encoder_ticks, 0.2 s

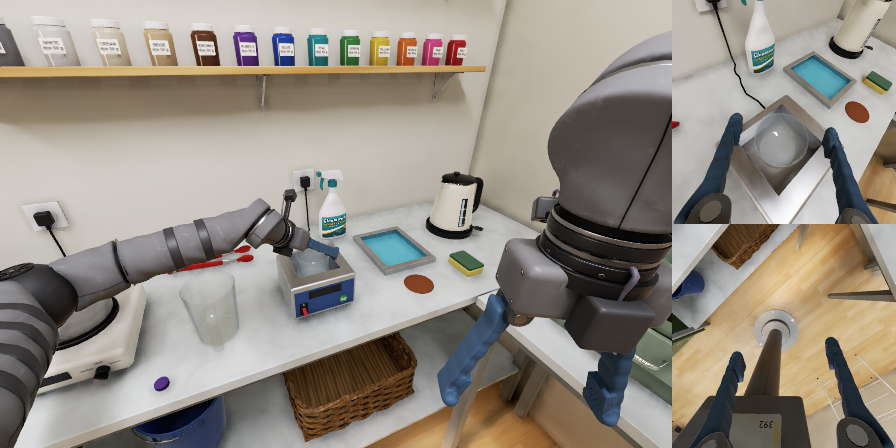R joints 111 33 -74 124 -104 127 -138, 327 -94 313, 0 0 -100, 17 -98 0, 124. L joints 77 54 -78 96 -143 60 -155, 734 290 159, 75 -13 -65, -17 -98 0, 124. Camera 107 27 594, 84 26 -48, 30 -95 0
3314,2429,1204,3462,865,3488,474,124,2926,2660,1164,3139,415,2733,284,124

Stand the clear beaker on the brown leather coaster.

3314,2429,1204,3462,865,3488,474,124,2902,2647,1161,3119,399,2705,301,124
